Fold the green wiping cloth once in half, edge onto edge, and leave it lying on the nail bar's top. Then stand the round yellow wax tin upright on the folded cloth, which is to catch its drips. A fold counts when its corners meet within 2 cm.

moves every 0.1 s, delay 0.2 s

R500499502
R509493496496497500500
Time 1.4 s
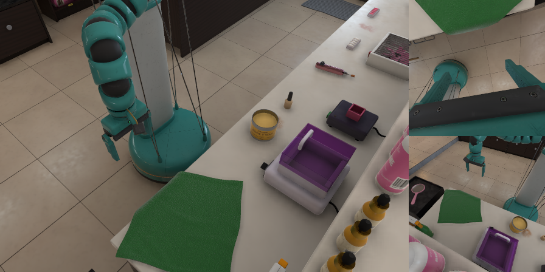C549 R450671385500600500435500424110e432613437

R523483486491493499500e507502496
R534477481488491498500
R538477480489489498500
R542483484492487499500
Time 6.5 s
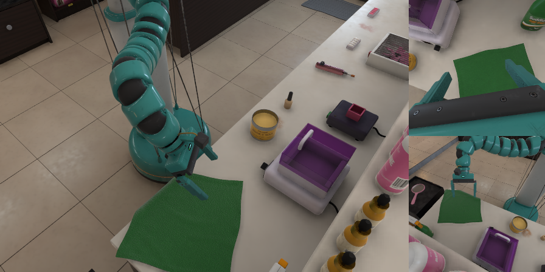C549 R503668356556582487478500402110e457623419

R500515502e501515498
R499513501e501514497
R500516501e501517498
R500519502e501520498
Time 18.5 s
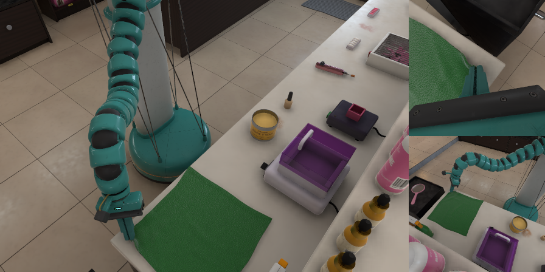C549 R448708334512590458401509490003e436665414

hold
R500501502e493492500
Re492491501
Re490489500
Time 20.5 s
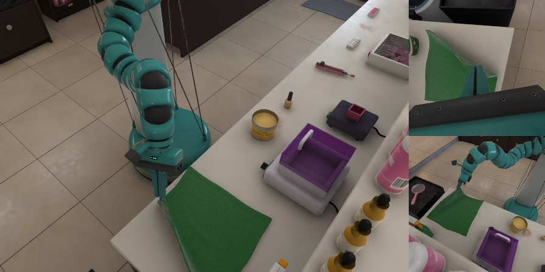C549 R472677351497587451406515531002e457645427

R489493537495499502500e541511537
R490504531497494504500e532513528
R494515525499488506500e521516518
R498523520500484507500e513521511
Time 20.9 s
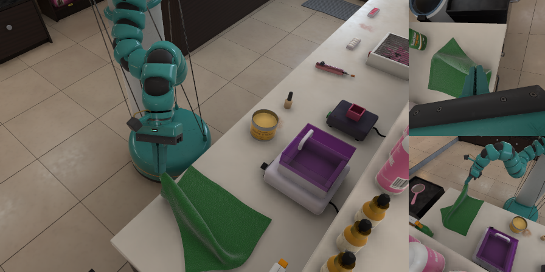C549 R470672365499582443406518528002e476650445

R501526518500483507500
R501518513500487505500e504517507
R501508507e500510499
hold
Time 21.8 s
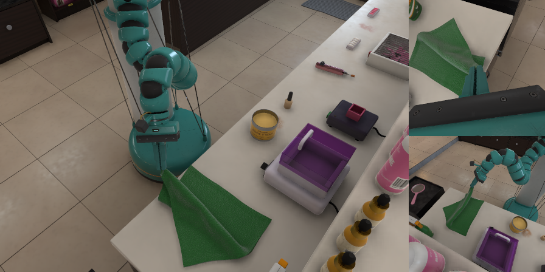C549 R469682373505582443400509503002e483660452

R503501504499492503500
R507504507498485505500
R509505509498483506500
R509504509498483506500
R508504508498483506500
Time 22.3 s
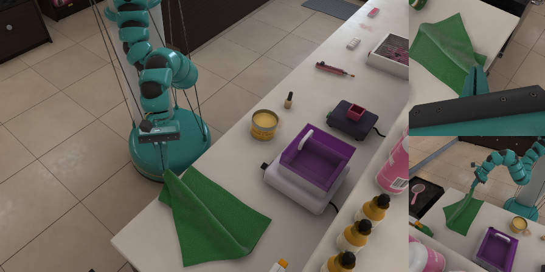C549 R471684375509581443401504489002e483661454

R508505508498483506500
R509505508498483506500
R509506508498483506500
R508507508498483506500e499503504
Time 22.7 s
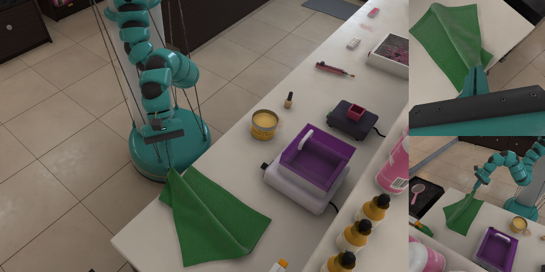C549 R475686378517581443407495465002e484663456

R508507509498483505500
R508507509498483505500
R507507508497483505500
R508508507497483505500
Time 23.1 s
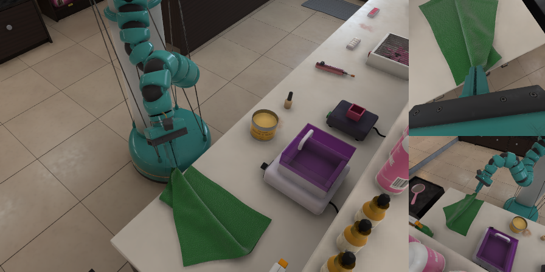C549 R479690381524581446419486443002e484664459

R508509508497483505500
R508510508497483505500
R508511508498482505500
R507514508498483505500e495507501
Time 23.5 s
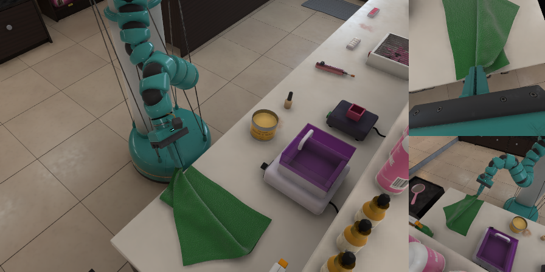C549 R482694384531580449437477426002e483667459

R506516507498484504500e494508501
R505516507498484503500e493507500
R504515506499485503500
R502509504499491502500
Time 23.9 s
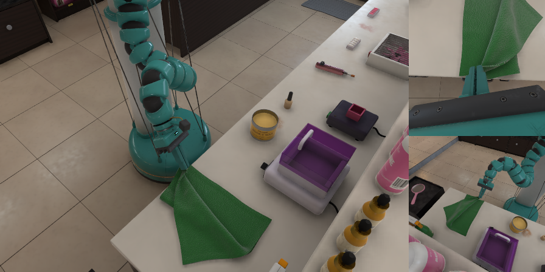C549 R485701386537581455459472414002e481671460

hold
R499499501
hold
hold
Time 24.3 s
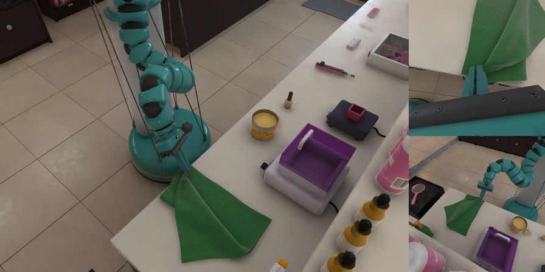C549 R486704387540582459469470410002e480673460

hold
R500499502500500500528
hold
hold
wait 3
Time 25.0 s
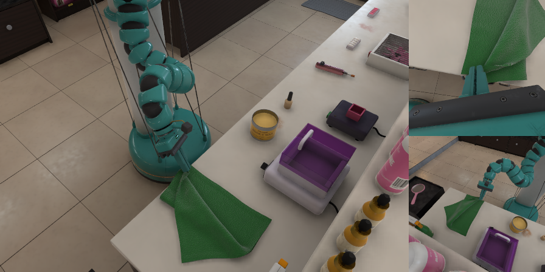C549 R486704387540582459469470410002e480673460

hold
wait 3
R500492501e501493498
R501480500e503479497
R501472495500501500500e501473494
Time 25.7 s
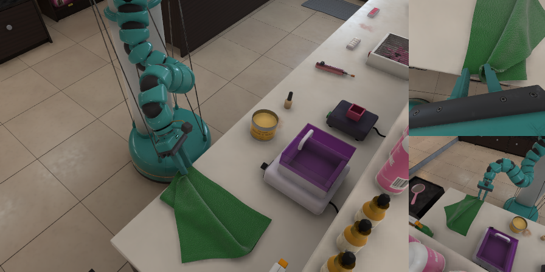C549 R486704387540582459469470410030e480673460

R501471487500504498500
R501477476501507495500
R501485464503511492500e473504469
R501489456503514490500e466513461
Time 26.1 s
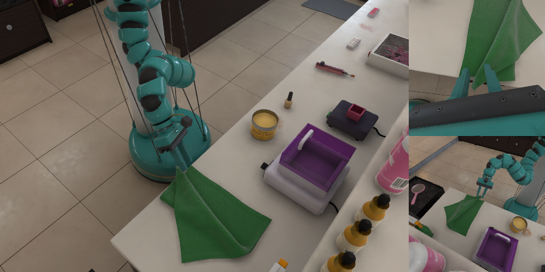C549 R486695384540581458466470411030e480664457

R500491452503515489500
R500493453503515489500e461505462
R499495454502514489500e462505465
R500499453501514489500e463501465
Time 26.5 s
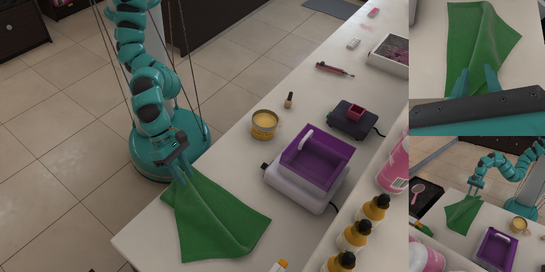C549 R487690366541579454447480418030e467666443

R500506452502514488500e465502464
R499510450502515488500e471501464
R498512449502515489500e479497464
R498513453502513490500e487493468
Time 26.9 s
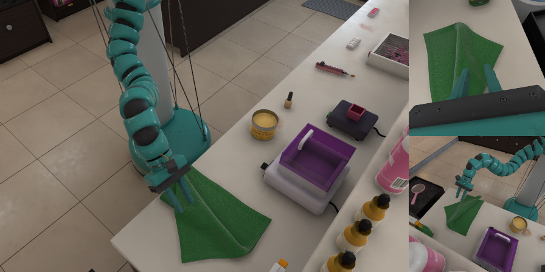C549 R487691345542575450429493430030e452666427

R499513461501511492500e496492474
R499514469500509493500e499491481
R500517480500506496500e502493488
R500519490e502496492
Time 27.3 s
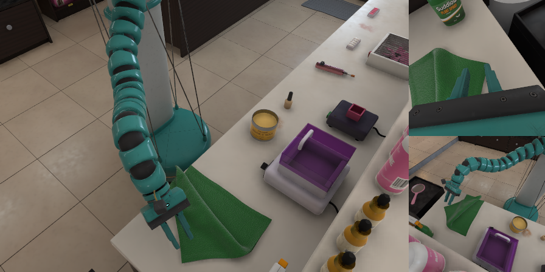C549 R486697324542572445417506444030e445661413

R501519497e502502497
R500515500e500503499
R500510502
hold
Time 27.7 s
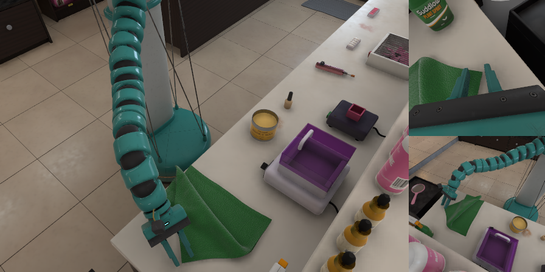C549 R486705318542571443415509448030e446659409

hold
R501501501500500500470
hold
hold
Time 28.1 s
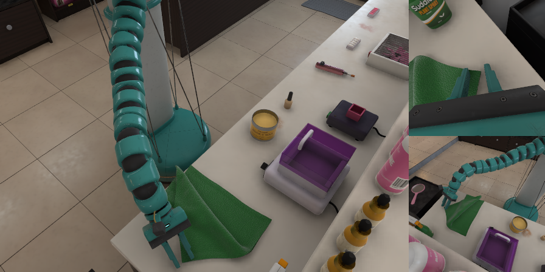C549 R486707318542570443415508448030e446661409

hold
R500501502
hold
hold
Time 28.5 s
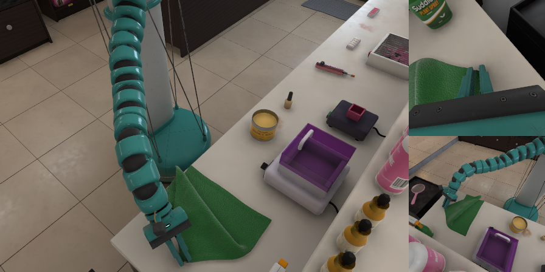C549 R487707318542570443415509448003e446660409

hold
hold
R504490507500502505500e506494504
R510477513499504510500e517492511
R516467516497505512500e529493514
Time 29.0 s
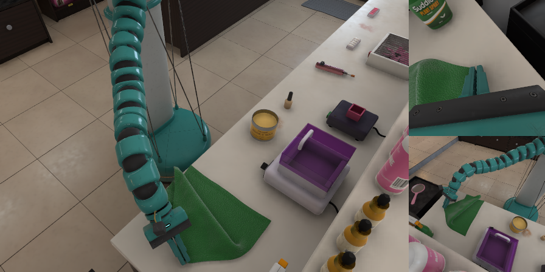C549 R487707318542570442415509448003e446661409

R517467517498506512500
R521468519500505509500
R525469520503502504500
R530474521505501500500
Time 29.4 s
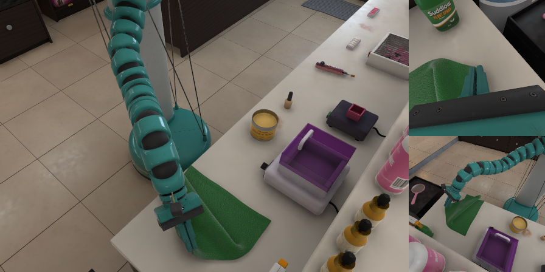C549 R492697324527574438411494454003e457660415

R534478521505500499500
R539485522504500499500
R541491520504500499500
R541499518504499498500
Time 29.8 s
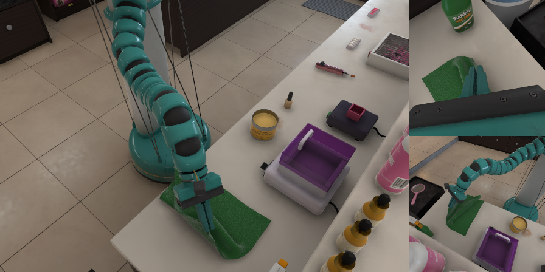C549 R504686332524578442410495456003e467652418

R539506516502499498500
R537512513501500497500
R536516511
R531519508500500498500
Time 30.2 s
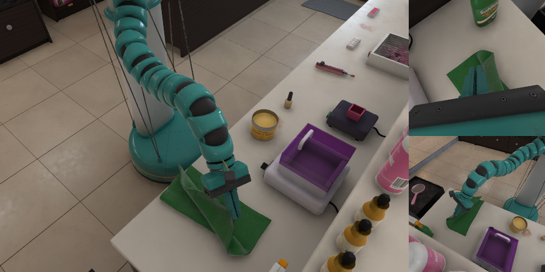C549 R521686339526580446411499455003e477648420

R527522506500500497500e513503501
R521520505e510501500
R515518504499500498500e507503500
R511516503e507504500
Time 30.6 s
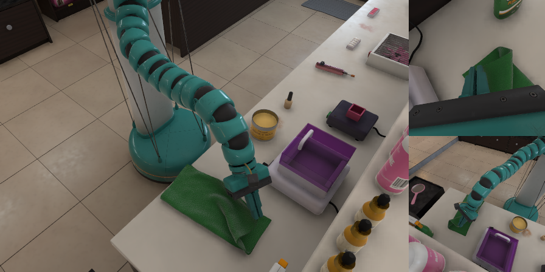C549 R536694342529580447411502455003e485649422

R508517503e506504499
R505511503e505504499
Re502501499
hold
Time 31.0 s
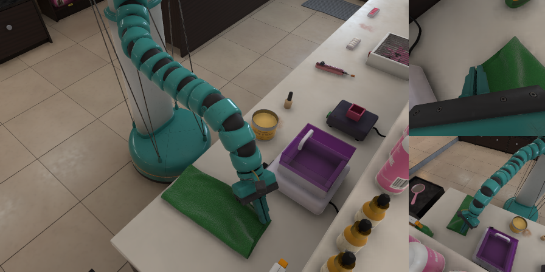C549 R541703343530579446411503455003e488650422

hold
R500499501
R500499502500499500515
R500499502
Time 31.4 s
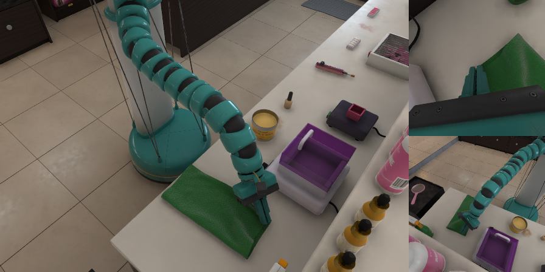C549 R542704343530579446411504455003e488651423

hold
hold
hold
hold
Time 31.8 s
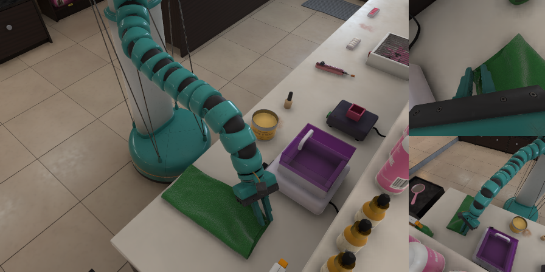C549 R542704343530579446411504455018e488651422

R498484502500500500540
R495470504500500500540
R489468510500500500540e489494503
R483475514500499500540e484502507
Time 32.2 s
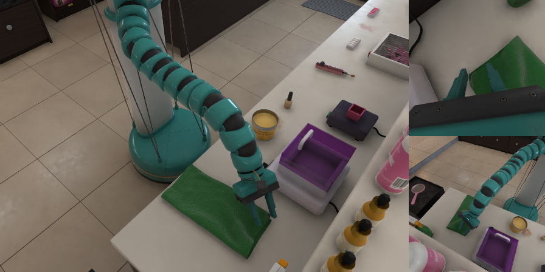C549 R541700343531579447411504455050e488650422

R480479519500498500532e485510512
R478483525500497501500
R477482529500497501500
R480484536500496501500
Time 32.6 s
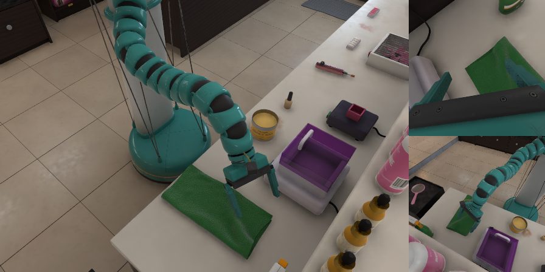C549 R534689350532578447412504453110e482652427

R485487546501494501500
R490490552501494502500
R494492553501494502500
R497494554501493502500
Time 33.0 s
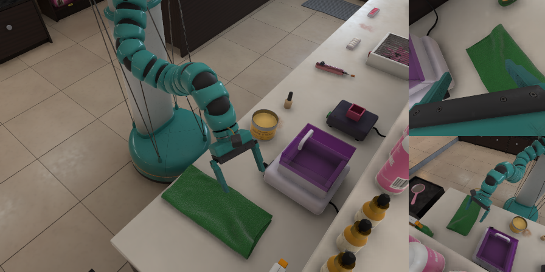C549 R526683367535578449416503447110e484659442

R498495556501493503500
R502497558501493503500
R507500559501493503500
R512501556501492503500
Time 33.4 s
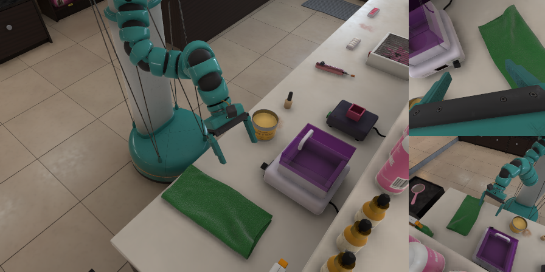C549 R525681389539579453422502438110e496658464

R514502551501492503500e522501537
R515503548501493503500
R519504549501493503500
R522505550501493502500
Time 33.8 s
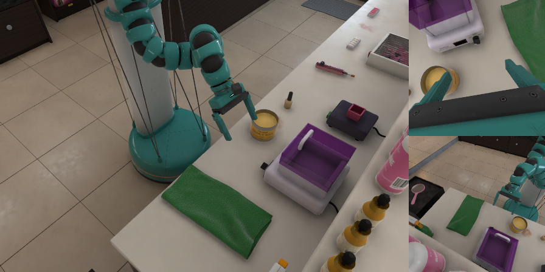C549 R530681411543580458429501429110e506656484

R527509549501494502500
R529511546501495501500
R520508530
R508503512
